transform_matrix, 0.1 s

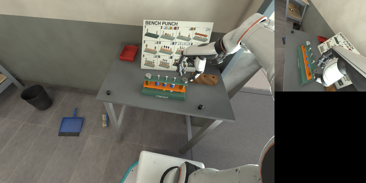R 514 19 159, 1 -1 -100, 68 73 0, 33, tips 22 39 177, 33 94 178, 9 94 178, -14 57 94, -30 56 85. Base. Camera 15 171 597, 62 12 -78, 19 -98 0
matrix: -0.730 0.683 0.013 0.514 0.683 0.731 -0.015 0.019 -0.020 -0.002 -1.000 0.159; gripper: 0.033; thumb: 0.022 0.039 0.177; index: 0.033 0.094 0.178; middle: 0.009 0.094 0.178; ring: -0.014 0.057 0.094; little: -0.030 0.056 0.085
base: 0.000 0.000 0.000

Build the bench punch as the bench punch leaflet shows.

matrix: -0.917 0.400 0.002 0.515 0.400 0.917 0.003 0.019 -0.001 0.004 -1.000 0.158; index: 0.034 0.094 0.179
